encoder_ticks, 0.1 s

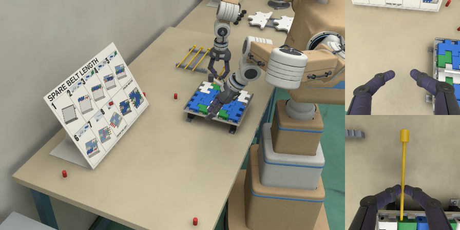R joints 106 1 -113 96 -68 13 21, 359 -86 923, -1 -3 -100, -95 31 0, 0, tips 0 -8 145, 0 7 146. L joints 122 53 -118 140 -68 -19 -104, 387 290 1003, 49 -7 -87, -13 -99 0, 28, tips 0 22 146, 0 -22 146. Torso joints 521. Base. Camera 384 1375 1830, 10 -78 -61, -99 -12 0
3256,2064,760,3136,1277,2201,2290,0,0,-8,145,0,7,146,3438,2650,708,3644,1279,1830,863,28,0,22,146,0,-22,146,521,0,0,2048

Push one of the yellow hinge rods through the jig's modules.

3254,2053,760,3121,1277,2205,2287,0,0,6,137,0,-15,134,3438,2651,708,3644,1280,1830,863,28,0,23,146,0,-22,146,521,0,0,2048
